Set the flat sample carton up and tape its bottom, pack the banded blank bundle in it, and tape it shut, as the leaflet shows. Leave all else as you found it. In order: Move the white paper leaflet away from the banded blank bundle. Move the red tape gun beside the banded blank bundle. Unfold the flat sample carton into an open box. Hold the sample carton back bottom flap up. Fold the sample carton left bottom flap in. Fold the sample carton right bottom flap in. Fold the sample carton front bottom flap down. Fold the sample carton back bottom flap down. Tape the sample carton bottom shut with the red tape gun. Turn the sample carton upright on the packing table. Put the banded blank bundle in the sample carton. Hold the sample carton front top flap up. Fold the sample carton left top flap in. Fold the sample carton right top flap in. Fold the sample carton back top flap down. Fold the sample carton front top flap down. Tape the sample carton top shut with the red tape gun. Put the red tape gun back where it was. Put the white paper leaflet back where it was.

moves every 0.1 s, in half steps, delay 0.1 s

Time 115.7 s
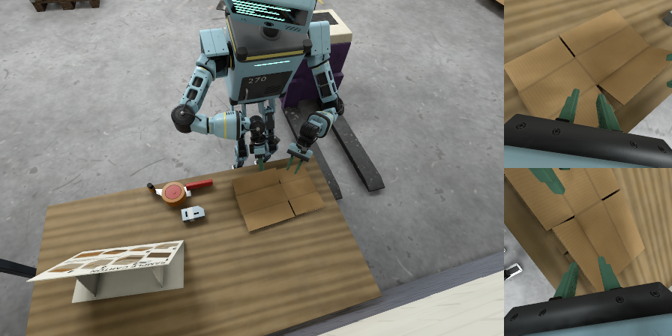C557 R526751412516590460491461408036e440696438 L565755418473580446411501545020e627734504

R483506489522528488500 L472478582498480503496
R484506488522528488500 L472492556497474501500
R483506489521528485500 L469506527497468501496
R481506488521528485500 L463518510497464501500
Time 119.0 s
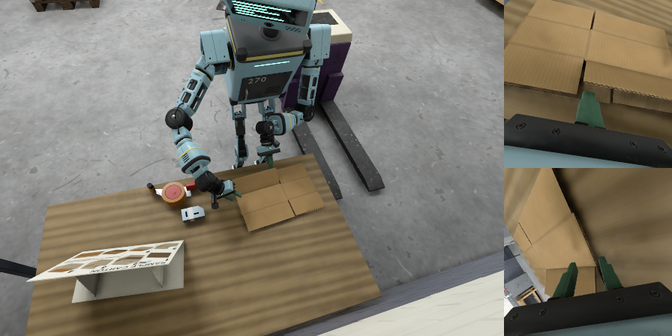C557 R497771382557582506419558492039e433709446 L544771424522573435405500469000e591747507

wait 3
R499502497
R499504494500498500500
R499504490500496500500 L500502500
R499504490500496500500
R499508494
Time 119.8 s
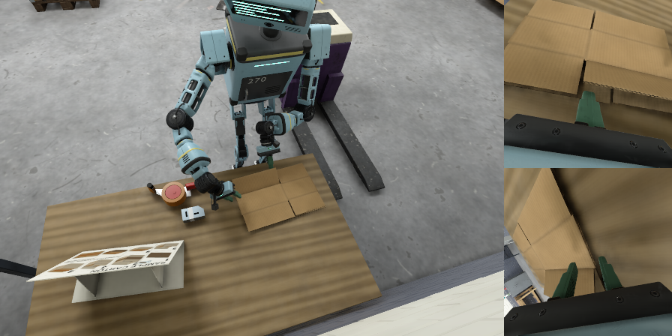C557 R496772380557582507419558491039e435709445 L544772424522573435405500469000e590747507

R498512499
R500514500
R500512500
R500512500
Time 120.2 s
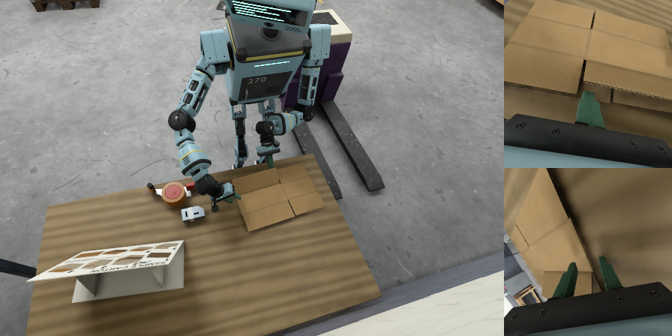C557 R496774380557582507419557490039e436710445 L544772424522573435405500469000e590747507

R500500500
hold
hold
hold
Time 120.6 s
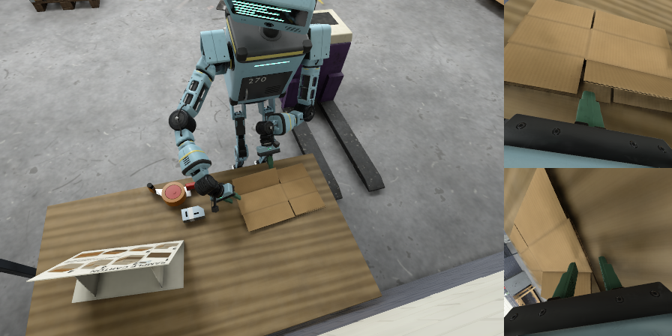C557 R496774380557582507419557490039e436710445 L544772424522573435405500469000e591747507

hold
hold
R502500501 L506510487
R503500502 L510520476500498500500
R503500502500498500500 L509522478
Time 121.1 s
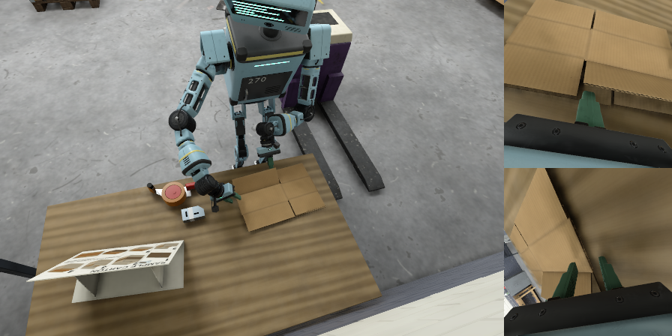C557 R497774380557582507419557490039e436710445 L545774422522573436405500468000e590747506

R503500502 L503520488
R505500503 L500520496
R505500503 L501522498
R511502505
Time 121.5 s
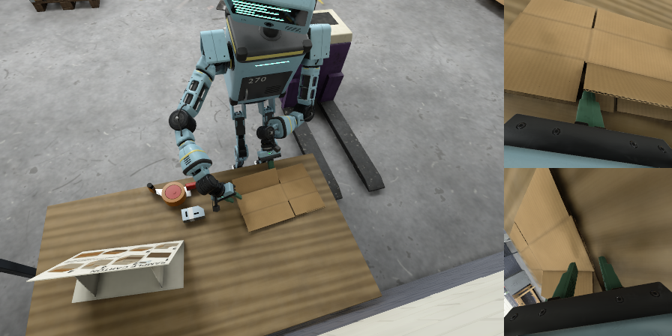C557 R497774381557582507419557490039e436710445 L546776420522572435405500468000e590747506

R518502505 L500522500
R521500504
R521498504
R517490503
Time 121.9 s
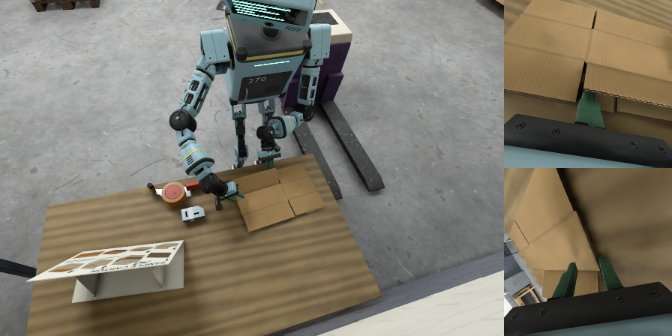C557 R500774382556582507418557490040e437711445 L546776420523572434405500467000e590747506

R515482502 L500522500503500502500
R516474505
R517470503
R520462506
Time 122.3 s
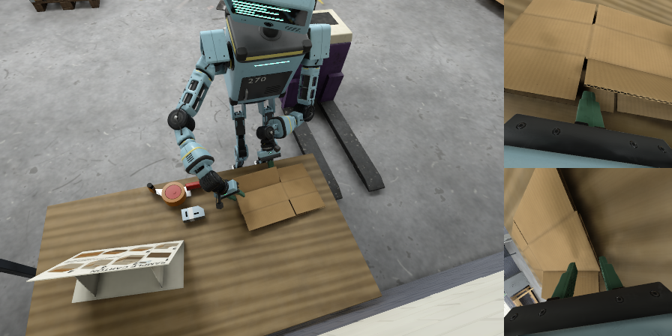C557 R501769382556583507418556489040e435709445 L546776420523572434406500467000e590747506

R524452508
R533438511
R541428514
R549426516e500472488
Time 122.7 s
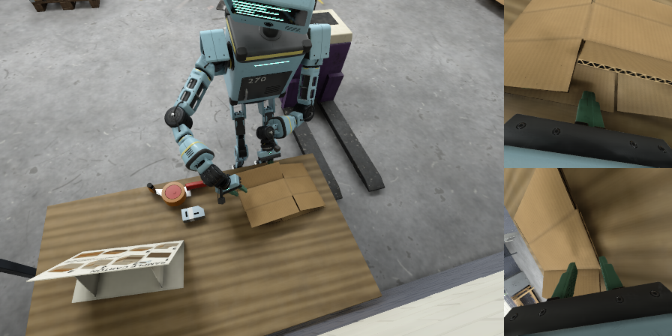C557 R505756384556583506418556489040e433705444 L546776420523572434406500467000e590747506

R557430519e506474487
R566438523e513482487
R569448525502498497500e520488484
R576458526
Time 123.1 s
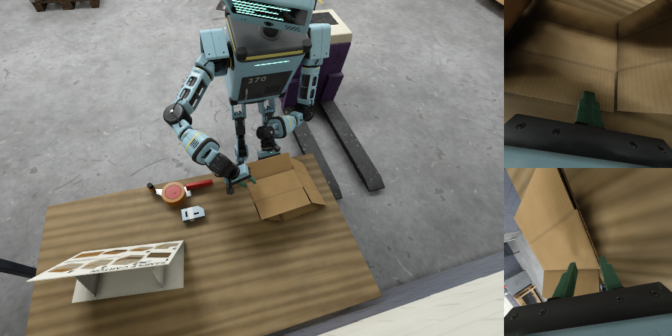C557 R516742387556582507418557489039e435699441 L546776420523572434406500467000e590747506

R581468529
R587480531
R587494531
R589508532
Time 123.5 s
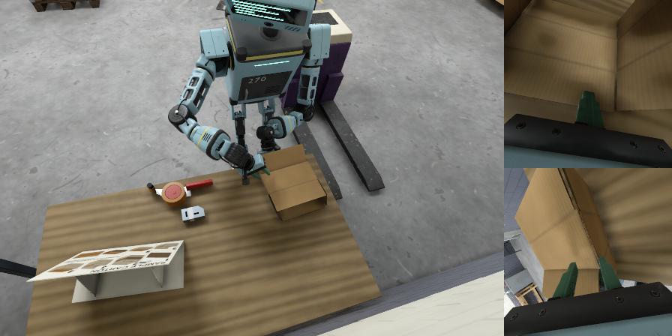C557 R532733393557582507419557489038e442698437 L546776420523571434406500467000e590747506

R587520531
R582534531e551512490
R577544527
R576530522
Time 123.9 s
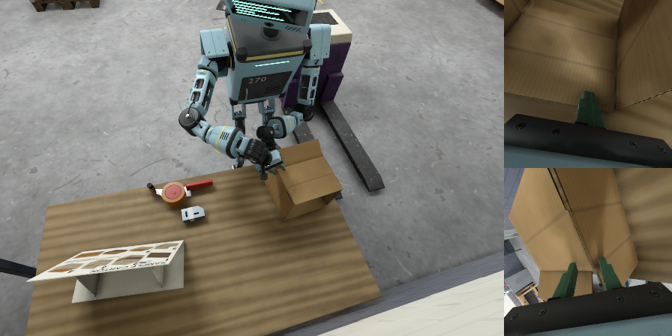C557 R550737400557582508419557489039e454700435 L546776420523572434406500467000e590747506

R567530521
R558532520
R542528512
R499500497
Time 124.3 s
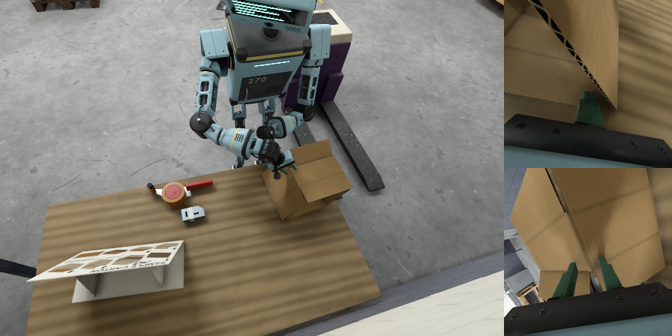C557 R562743404557582508419558489039e463703435 L546776420523572434406500467000e590747506

R453470480
R427460470
R422470470e441478503
R422480470
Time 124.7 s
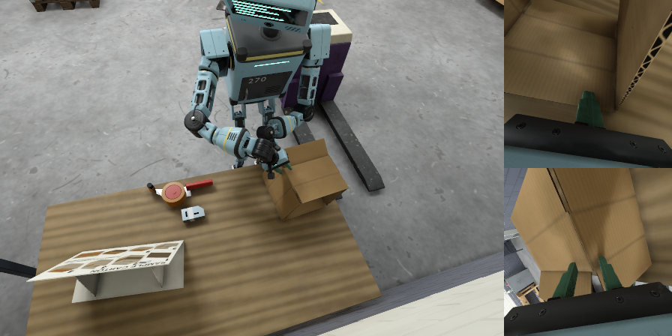C557 R549737399557582507419558489039e453700435 L546776420523572434406500467000e590747506

R420486469
R417496467
R417502467
R419508468
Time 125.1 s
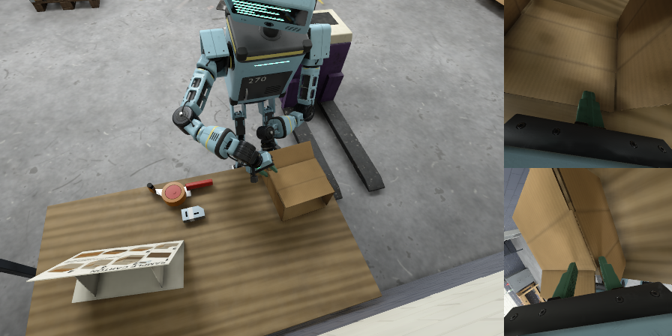C557 R532734393558581507419558489039e442698438 L546776420523572434406500467000e590747506

R419512468
R417512467e460492515
R424512471
R453508480
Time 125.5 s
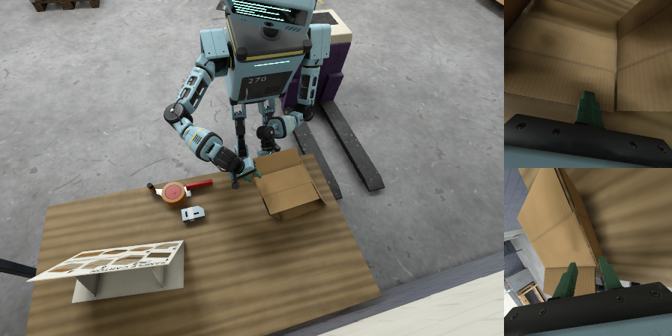C557 R514736387558581507419558489039e433697441 L546776420523572434406500467000e590747506

R482508491
hold
R501502498
hold
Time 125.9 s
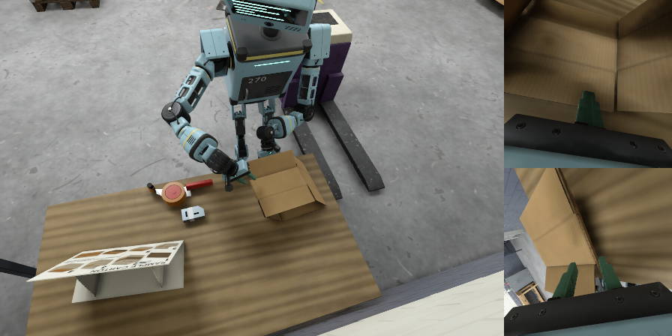C557 R512737386557582508419558489039e432697441 L546776420523572434406500467000e590747506

hold
R484490495491490504504 L498502511
R468478491482480505506 L497480524504502500512
R458472492480476506500 L500452538500514500500e531506510
